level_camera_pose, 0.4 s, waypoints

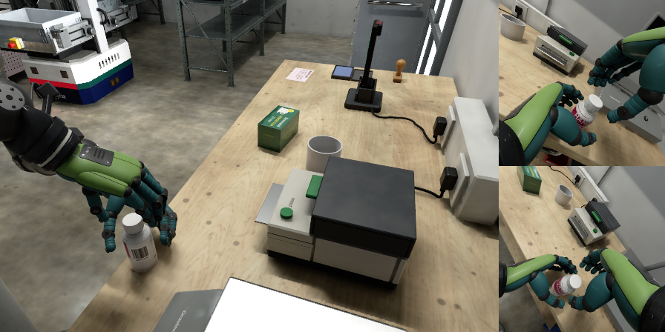R -193 374 391, 0 100 0, 99 0 16, 62, tips 15 9 124, 21 85 125, 4 86 125, -13 86 122, -28 88 110. L -192 440 392, 19 38 -91, -98 0 -20, 72, tips 15 -3 124, 21 -90 126, 4 -90 125, -13 -91 122, -28 -92 108. Camera 502, -1 59 81, 100 1 0
R452593348500600500599500516062t500500500i500500500m500500500r500500500l500500500 L452610348519538409402500480072t500500500i500500500m500500500r500500500l500500500

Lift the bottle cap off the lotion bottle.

R453593348500600500580500440062l500499500 Li500501500m500501500l500499500
